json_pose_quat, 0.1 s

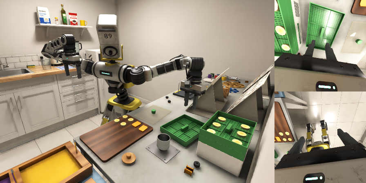R 281 -111 262, 0 0 -100, 0 -100 0, 110. L 95 570 162, 0 0 -100, -30 -95 0, 34. Base. Camera 809 716 486, -78 -51 -35, -55 83 0
{"right": {"position": [0.281, -0.111, 0.262], "rotation": [0.000, -1.000, 0.000, 0.000], "gripper": 0.110}, "left": {"position": [0.095, 0.570, 0.162], "rotation": [0.001, 0.988, -0.152, 0.001], "gripper": 0.034}, "base": [0.000, 0.000, 0.000]}

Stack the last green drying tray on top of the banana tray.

{"left": {"position": [0.098, 0.562, 0.159], "rotation": [0.000, 0.987, -0.158, 0.000]}}
